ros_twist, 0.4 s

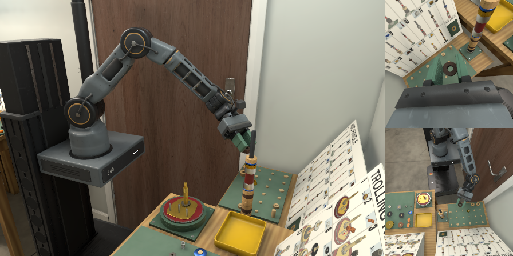R 642 66 197, 67 -48 -56, -58 -81 0, 30. Base. Camera 761 -742 567, -33 87 -37, 93 36 1

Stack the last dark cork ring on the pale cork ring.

twist: {linear: {x: 0.015, y: -0.124, z: 0.203}, angular: {x: 0.00, y: 0.00, z: 0.04}}
gripper: {position: 0.001}
cmd_vel: {linear: {x: 0.000, y: 0.000}, angular: {z: 0.000}}
